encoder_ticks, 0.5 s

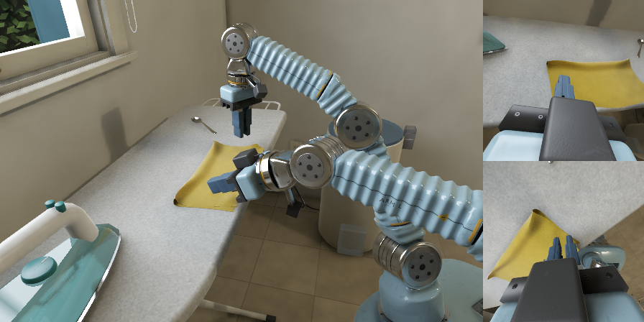R joints 15 6 -25 44 -15 114 31, 300 -565 930, 1 -4 -100, -98 -19 0, 12. L joints -55 45 10 57 -26 34 11, 461 -377 925, 47 -76 -46, -85 -53 0, 0. Torso joints 237. Camera 663 128 1279, -40 -78 -49, -88 48 -4
2223,2117,1762,2551,1875,3349,2396,12,1424,2557,2165,2701,1757,2433,2170,0,237

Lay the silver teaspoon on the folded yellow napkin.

2274,2163,1734,2491,1853,3225,2338,35,1451,2444,2182,2834,1751,2417,2184,0,237
